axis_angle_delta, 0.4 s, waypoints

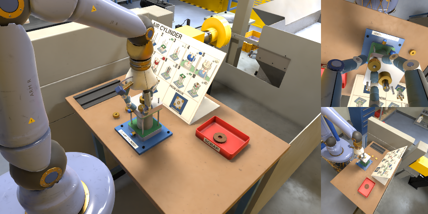R 394 30 163, 0 0 -100, 36 93 0, 35, tips 0 -25 146, 22 13 146, -22 12 147. Base. Camera 1 -407 646, 57 52 -64, 69 -72 3

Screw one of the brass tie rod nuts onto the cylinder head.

position: 0.0 0.0 0.1; rotation: -0.07 -0.04 -1.00 0.1; gripper: 2.2; thumb: 0.0 0.5 -0.1; index: -0.7 -0.3 -0.2; middle: 0.7 -0.3 -0.2
